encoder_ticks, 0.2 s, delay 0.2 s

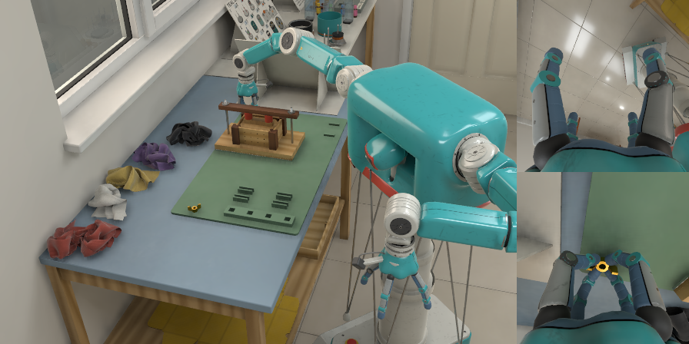R joints 16 99 -78 46 149 -58 -81, 153 -836 20, -1 0 -100, 97 26 -1, 14, tips 0 -14 120, 13 0 120, 0 13 119, -13 0 119. L joints 66 92 -52 117 -77 92 -18, 384 397 216, 0 0 -100, 51 -86 0, 126, tips 0 73 123, 73 0 123, 0 -73 123, -73 0 123. Torso joints 404. Base. Camera 1036 1161 1224, -34 -75 -57, -89 45 -6
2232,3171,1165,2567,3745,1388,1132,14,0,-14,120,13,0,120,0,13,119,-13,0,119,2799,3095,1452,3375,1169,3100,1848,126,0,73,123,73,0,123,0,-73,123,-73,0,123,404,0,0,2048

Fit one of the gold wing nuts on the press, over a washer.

2233,3169,1165,2564,3745,1386,1142,15,0,-15,122,15,0,120,0,14,121,-13,0,121,2799,3095,1452,3375,1169,3100,1848,126,0,73,123,73,0,123,0,-73,123,-73,0,123,404,0,0,2048
